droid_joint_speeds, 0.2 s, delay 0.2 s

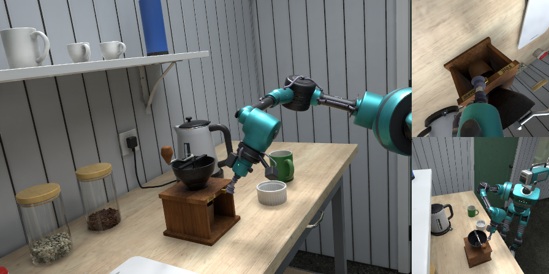R joints -37 147 65 81 -97 64 -76, 601 -153 110, 56 -10 -82, 69 60 40, 40. Torso joints 380. Camera 783 656 439, -17 -96 -22, -97 20 -13

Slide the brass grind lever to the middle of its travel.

[-0.04, -0.01, 0.07, -0.01, -0.04, 0.04, -0.01, 0.00, 0.000]
